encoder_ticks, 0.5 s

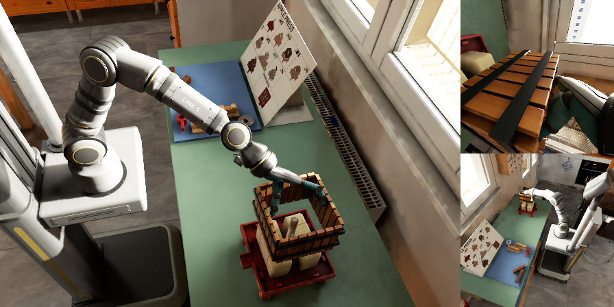R joints -7 20 -40 101 -39 10 -1, 520 -312 272, -1 -73 -68, 100 -5 4, 81, tips 1 -11 99, 17 110 89, 4 110 92. Torso joints 536. Base. Camera 289 -677 987, 14 61 -78, 98 -22 1
1964,2279,1595,3195,1606,2159,2034,81,1,-11,99,17,110,89,4,110,92,536,0,0,2048

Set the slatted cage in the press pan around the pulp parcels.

1884,2370,1486,3231,1599,2066,2118,81,11,-50,61,18,120,81,2,134,68,536,0,0,2048
